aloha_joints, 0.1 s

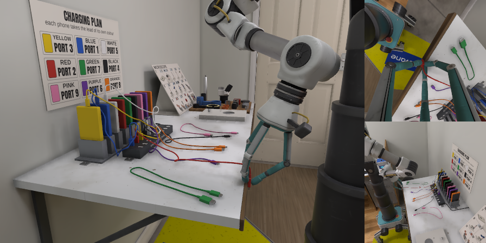R joints 56 10 -142 121 14 -87 143, 228 24 12, 35 -1 -94, 94 0 35, 4, tips 0 -17 199, 4 1 199, -4 1 199. Torso joints 519. Base. Camera 214 562 286, 30 -92 -25, -95 -30 -2
[0.986, 0.176, -2.487, 2.111, 0.251, -1.513, 2.491, 0.02, 0.000, -0.017, 0.199, 0.004, 0.001, 0.199, -0.004, 0.001, 0.199, 0.519, 0.000, 0.000, 0.000]

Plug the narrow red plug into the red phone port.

[0.998, 0.162, -2.502, 2.119, 0.259, -1.513, 2.511, 0.04, 0.000, -0.008, 0.196, -0.010, -0.005, 0.193, 0.010, -0.005, 0.193, 0.520, 0.000, 0.000, 0.000]
